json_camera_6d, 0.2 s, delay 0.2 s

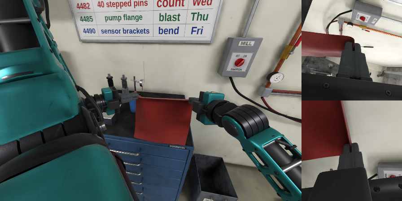R 167 1 442, -15 -22 96, 5 -98 -21, 2. L -70 -20 479, 85 -21 48, 2 -90 -44, 2. Camera 467, 0 -86 -51
{"right": {"position": [0.167, 0.001, 0.442], "rotation": [-0.987, -0.018, -0.157, 0.051, -0.976, -0.211], "gripper": 0.002}, "left": {"position": [-0.070, -0.020, 0.479], "rotation": [-0.526, -0.382, 0.760, 0.024, -0.900, -0.435], "gripper": 0.002}}

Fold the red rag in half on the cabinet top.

{"right": {"position": [0.179, 0.012, 0.525], "rotation": [-0.986, -0.049, -0.158, 0.069, -0.990, -0.123], "gripper": 0.003}, "left": {"position": [-0.060, -0.009, 0.560], "rotation": [-0.646, -0.248, 0.722, 0.053, -0.958, -0.282], "gripper": 0.003}}
